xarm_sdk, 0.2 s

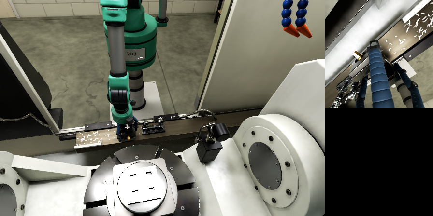R 616 -112 36, -1 -1 -100, 3 -100 1, 107. Camera 1226 -85 957, -62 18 -77, 20 98 6
arm.set_servo_cartesian([616.4, -112.4, 36.1, 179.4, 0.4, 1.5])
arm.set_gripper_position(710)

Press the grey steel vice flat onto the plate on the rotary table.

arm.set_servo_cartesian([624.5, -113.5, 104.7, 180.0, 0.0, 1.5])
arm.set_gripper_position(597)
